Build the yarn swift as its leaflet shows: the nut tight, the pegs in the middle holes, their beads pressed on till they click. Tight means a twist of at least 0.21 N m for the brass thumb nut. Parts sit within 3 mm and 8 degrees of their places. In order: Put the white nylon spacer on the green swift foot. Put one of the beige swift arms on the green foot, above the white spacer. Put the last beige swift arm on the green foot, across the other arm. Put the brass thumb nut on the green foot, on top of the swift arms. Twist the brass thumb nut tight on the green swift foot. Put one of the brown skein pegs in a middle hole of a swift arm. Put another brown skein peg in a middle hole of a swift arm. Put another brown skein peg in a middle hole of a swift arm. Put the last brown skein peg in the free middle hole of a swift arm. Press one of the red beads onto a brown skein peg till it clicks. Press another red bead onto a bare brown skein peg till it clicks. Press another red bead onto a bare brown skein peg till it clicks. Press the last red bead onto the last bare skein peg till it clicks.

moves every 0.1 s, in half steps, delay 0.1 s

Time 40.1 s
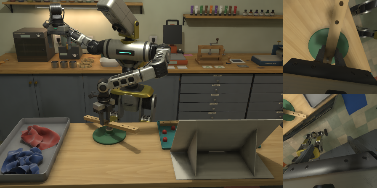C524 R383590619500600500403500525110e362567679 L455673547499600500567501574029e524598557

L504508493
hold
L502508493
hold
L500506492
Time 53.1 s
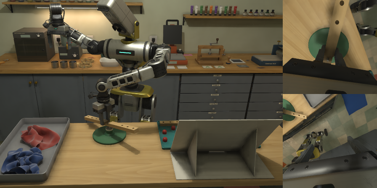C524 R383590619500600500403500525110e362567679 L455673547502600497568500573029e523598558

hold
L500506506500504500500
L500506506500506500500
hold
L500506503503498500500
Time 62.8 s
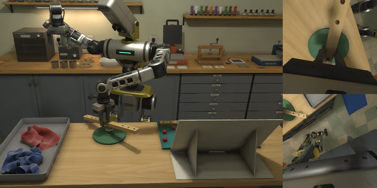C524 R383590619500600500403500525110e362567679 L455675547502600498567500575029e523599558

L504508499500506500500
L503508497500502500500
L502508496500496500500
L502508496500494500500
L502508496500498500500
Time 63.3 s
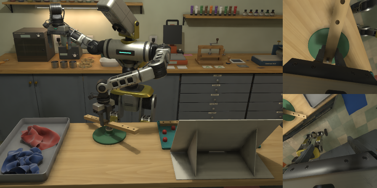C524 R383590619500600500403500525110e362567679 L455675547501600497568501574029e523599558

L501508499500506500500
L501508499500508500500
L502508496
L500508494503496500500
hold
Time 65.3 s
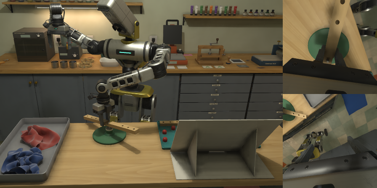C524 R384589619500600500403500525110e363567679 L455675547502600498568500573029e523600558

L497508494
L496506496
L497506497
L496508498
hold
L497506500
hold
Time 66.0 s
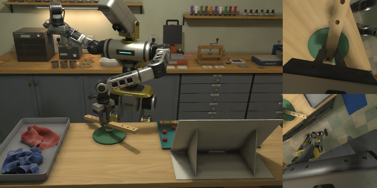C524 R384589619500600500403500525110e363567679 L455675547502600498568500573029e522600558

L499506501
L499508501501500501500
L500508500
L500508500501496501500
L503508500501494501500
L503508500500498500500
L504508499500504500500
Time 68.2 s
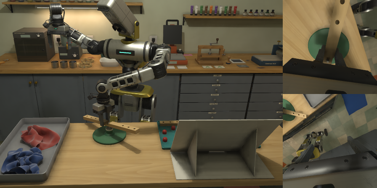C524 R383590619500600500403500525110e363567679 L455675547502600498566501575029e523600558

L504508507
hold
L506508506
L504508504503502500500
L504508507
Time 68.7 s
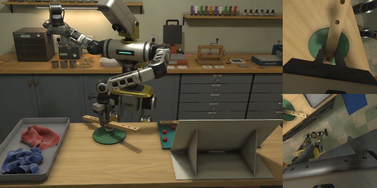C524 R383590619500600500403500525110e362567679 L455675547501600497565502576029e523600557

L504510507501502499500
L505510509503498497500
hold
hold
L508510509
L510510510
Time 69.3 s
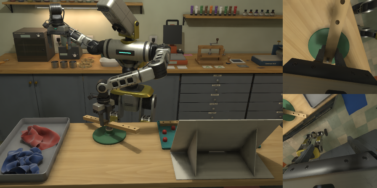C524 R383590618500600500403500525110e362567679 L455675547501600497566502576029e523600557

hold
L511510509
L510510504501498499500
L507510502500500497500
L506508500500502497500
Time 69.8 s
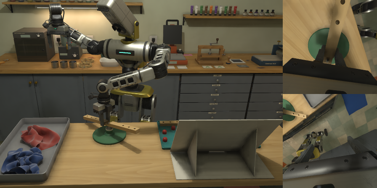C524 R383590619500600500403500525110e362567679 L455675547500600496566502575029e524600557

L504506499500506497500
L501502499501506499500
L500502497501504499500
L500504497
L500506497499500499500
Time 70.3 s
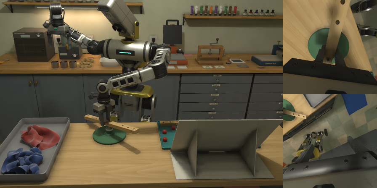C524 R383590619500600500403500525110e363567679 L455675547501600497568501573029e524600557

L500508497499496499500
L499508496
L500508497500502500500
L500508497500508500500
L500508497500508500500
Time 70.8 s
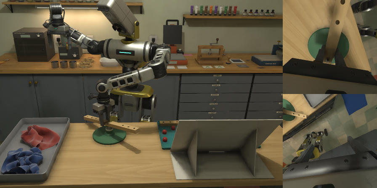C524 R383589619500600500403500525110e363567679 L455675547502600497567501574029e523600558

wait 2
L499506496
hold
L497508494
hold
L497506497
hold
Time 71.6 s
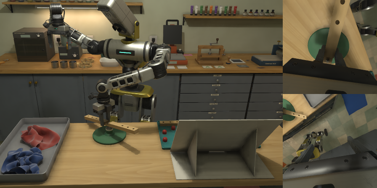C524 R384589619500600500403500525110e363567679 L455675547502600497569501572029e523600558

L497508494
L499508496
L497506497
hold
hold
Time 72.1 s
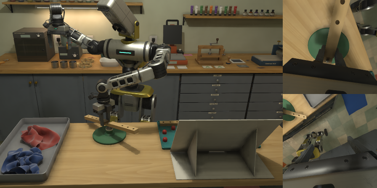C524 R384589619500600500403500525110e362567679 L455675547502600497569501572029e523600558

hold
L499510499501500501500
L497514500504496504500
L497518500506492506500
L497520500
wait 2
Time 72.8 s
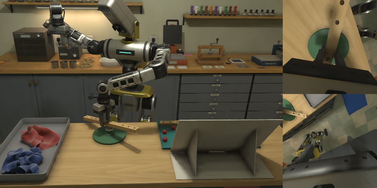C524 R384589619500600500403500525110e362567679 L455675547500600499566501575029e524600557

L499510501504500502500
L499504501506500503500
L497502500507500507500
L497500500508502509500
L499498501510502510500
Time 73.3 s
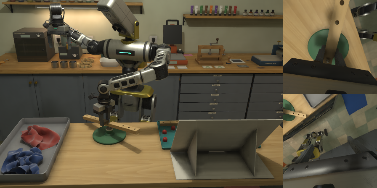C524 R383589619500600500403500525110e363567679 L455674547496600503566500575029e526601557

L499496501508500512500
L497494500508500512500
L499494501510500510500
L499496501507500507500
L499498501504500504500
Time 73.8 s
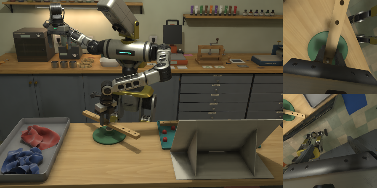C524 R383589619500600500403500525110e363567679 L454673547487599510566500575029e530603557

hold
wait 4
L499498501501500501500
hold
L499500501
L499504501
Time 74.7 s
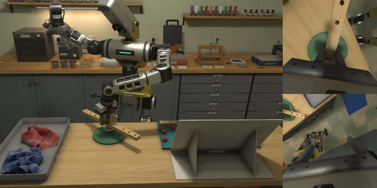C524 R383590618500600500403500525110e363567679 L454673548486598512566500575029e531604557

L499506501
L499508501
hold
hold
L499506501
L500504500
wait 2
L501504501
hold
L501506501
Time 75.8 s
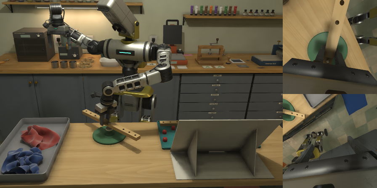C524 R383590619500600500403500525110e362567679 L454673548486598512566501575029e531604557

L501510501
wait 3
L501504501
L501498501
L501496501
hold
hold
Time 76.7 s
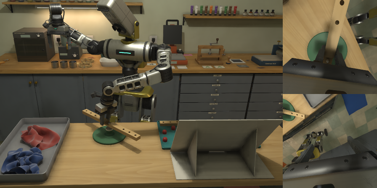C524 R383590618500600500403500525110e363567679 L454673548485598512566500575029e531604557

hold
L499502499
L500504500
L500508500
L500510500
hold
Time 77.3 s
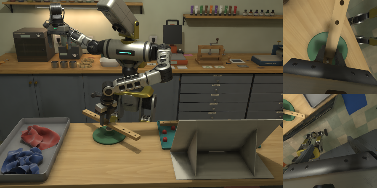C524 R383589619500600500403500525110e363567679 L454673548486598512566501575029e531604557

hold
hold
L501502501
L501494501
hold
hold
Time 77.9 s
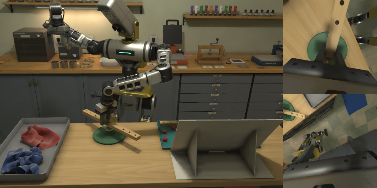C524 R383590618500600500403500525110e362567679 L454673548485598512566500575029e531604557

L501502499
L501506499
L500508500
L500508500
L500506500
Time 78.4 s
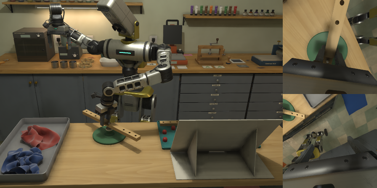C524 R383590618500600500403500525110e363567679 L455674548485598512566500575029e531604557

hold
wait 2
L500502500
L500506500
L500510500
L500510500
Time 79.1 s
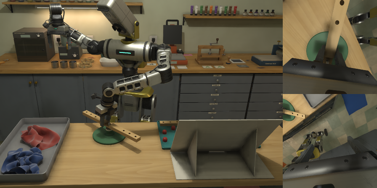C524 R383590619500600500403500525110e363567679 L455675548485598512566500575029e531605557

L500510500
L500510500
L500508500
hold
hold
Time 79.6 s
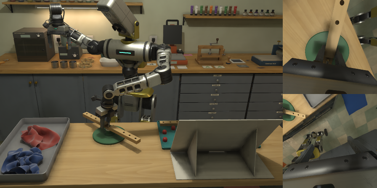C524 R383589619500600500403500525110e363567679 L455678548485598512566500575029e531606557

L500500500
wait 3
L500500500500500500515
L500500500500500500513
hold
hold
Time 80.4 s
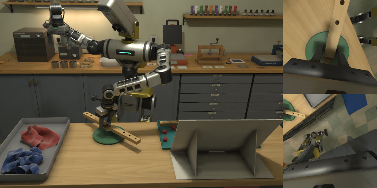C524 R383590619500600500403500525110e362567679 L455678548486598512566500575042e531606557

hold
L500482500
L500458500
L510438502500506500500
L528434506501512499500
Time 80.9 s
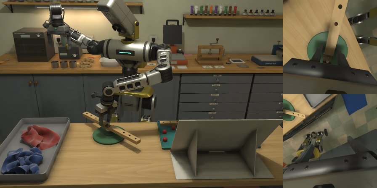C524 R383590619500600500403500525110e363567679 L455670548486598512567500574042e532602557

L555442511499526499500
L582456516496540496500
L599466519496548496500
L603472521496550496500
L604476520496550496500
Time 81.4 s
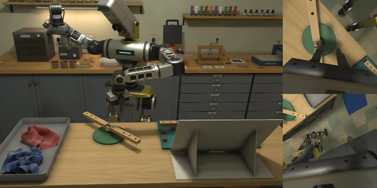C524 R383590619500600500403500525110e362567679 L476659552493599513588501547042e551595558

L604480517494552497500
L604482511496552498500
L606486507496550498500
L606490501494550497500
L606492498493550498500e585492555
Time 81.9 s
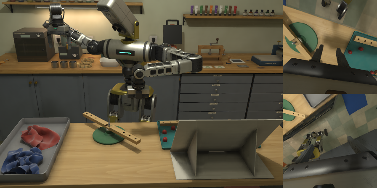C524 R383590619500600500403500525110e362567679 L504654555499600509600500502042e574593568

L606494496494550500500
L606498496494550500500
L605500494494550500500
L606502493496552501500
L605504497496552501500
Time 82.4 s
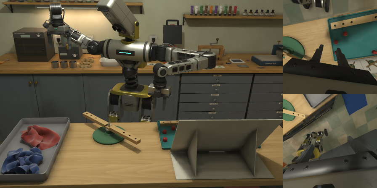C524 R383590619500600500403500525110e363567679 L530653553501600504592500461042e591594582

L605508503496550501500
L602510511497550500500
L600514518499552501500
L597520527499552501500
L595526534500550500500
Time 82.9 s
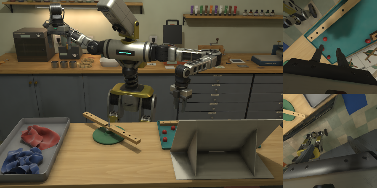C524 R383590618500600500403500525110e363567679 L557656556500600500565500424042e605598606

L591530541500548500500
L589536545500548500500e510510592
L582540546499546499500e505510586
L575540544499542499500e500508575
L564538541500536500500
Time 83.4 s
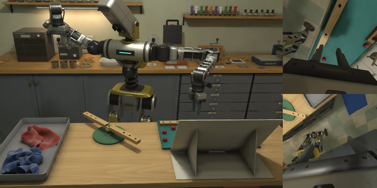C524 R383589619500600500403500525110e363567679 L580665567500600500527500404042e610600630

L550534535500528500500
L536524526501520499500
L525514518501514499500
L514508509500508500500
hold
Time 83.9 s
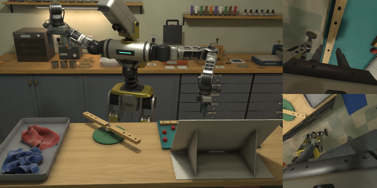C524 R383590619500600500403500525110e362567679 L591672574500600500507500400042e609600642

hold
hold
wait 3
L497518497
L494538494500498500500
L496546496
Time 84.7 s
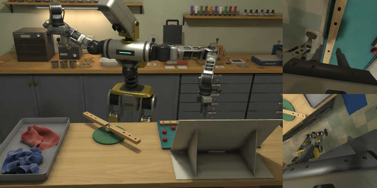C524 R383590619500600500403500525110e362567679 L591673574500600500506500400042e609599641

L499544499
L500536500
L500528500e500506492
L500516500
hold
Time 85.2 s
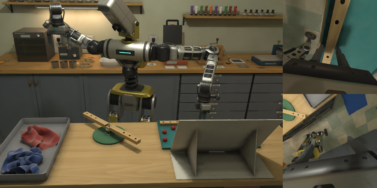C524 R383590619500600500403500525110e363567679 L591684574500600500507500400042e610599637

hold
L500500500500500500460
L500500500500500500460
L500500500500500500466
hold
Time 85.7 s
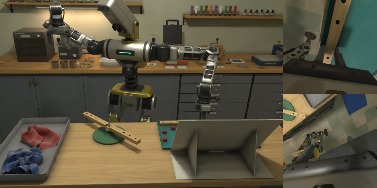C524 R383590619500600500403500525110e363567679 L591685573500600500507500400029e609600636

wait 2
L499472499
L494446497
L478432485500496500500
L455432471500490500500
L436438456500488500500
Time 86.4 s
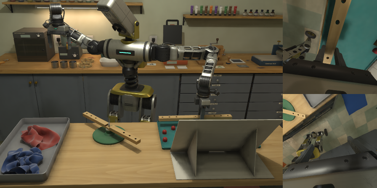C524 R383590619500600500403500525110e363567679 L587674572500600500509500400029e609599638

L425446450500486500500
L415452448500484500500
L409458451501482501500
L406466457500482503500
L402472461499482501500
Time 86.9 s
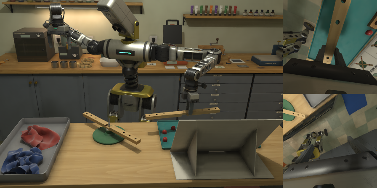C524 R383590618500600500403500525110e363567679 L566661559500600501524500403029e609598619

L396480469499482501500
L393486477500482500500e463486406
L393490486500482500500e456484413
Re500500497 L393494494499480501500e448484414
L391498501500480503500e441490418
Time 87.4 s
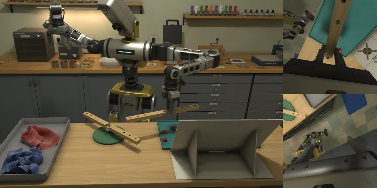C524 R383590618500600500403500525110e362567679 L538656552501600500540500408029e600596594

L390498503500482503500e436492421
L390500503500482500500e424492420
L391504504500480500500e416490426
L391508501499480501500
L390508497500482503500
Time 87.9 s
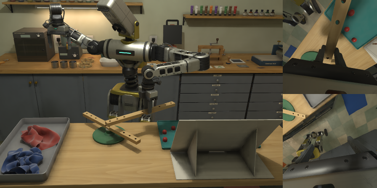C524 R383590618500600500403500525110e362567679 L509657553501600500556500417029e580593572

L390508492500482503500
L391512487500480500500
L397512485499482501500
L404512483499484501500
L420510482499486501500
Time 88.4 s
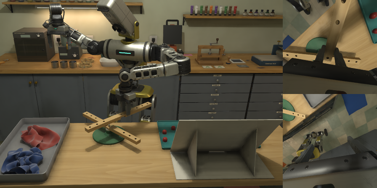C524 R383590618500600500403500525110e363567679 L480660551501600501569500428029e554594559

L435508484499488501500
L456506489499492501500
L472504494499494501500
L486502497
hold
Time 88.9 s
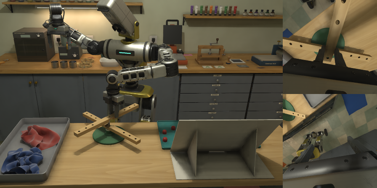C524 R383590618500600500403500525110e363567679 L467662548500600500576500435029e538597557

hold
L501498499
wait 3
L500502500
L499506499
L499510499
L497512500
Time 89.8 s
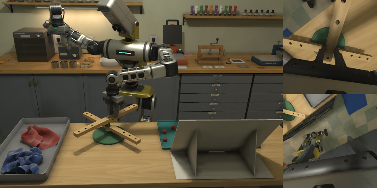C524 R383590619500600500403500525110e363567679 L467663548500600500576500435029e538597557

L499512501
L499512501
L500510500
L500510500
L500510500
